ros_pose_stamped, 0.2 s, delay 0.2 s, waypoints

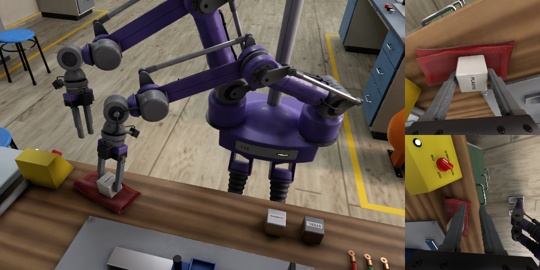R 272 -581 123, 23 11 -97, -93 31 -19, 26. L 389 -455 41, 32 -10 -94, 29 96 0, 58. Camera 940 -48 738, -76 -17 -62, -24 97 3
right_pose: {position: {x: 0.2719, y: -0.5815, z: 0.1228}, orientation: {x: -0.585, y: 0.801, z: -0.027, w: 0.126}}
right_gripper: {position: 0.0260}
left_pose: {position: {x: 0.3886, y: -0.4548, z: 0.0411}, orientation: {x: 0.147, y: 0.974, z: -0.024, w: 0.170}}
left_gripper: {position: 0.0578}

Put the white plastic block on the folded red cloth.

right_pose: {position: {x: 0.2723, y: -0.5811, z: 0.1227}, orientation: {x: -0.584, y: 0.801, z: -0.025, w: 0.127}}
left_pose: {position: {x: 0.3868, y: -0.4539, z: 0.0481}, orientation: {x: 0.144, y: 0.974, z: -0.024, w: 0.173}}
left_gripper: {position: 0.0676}
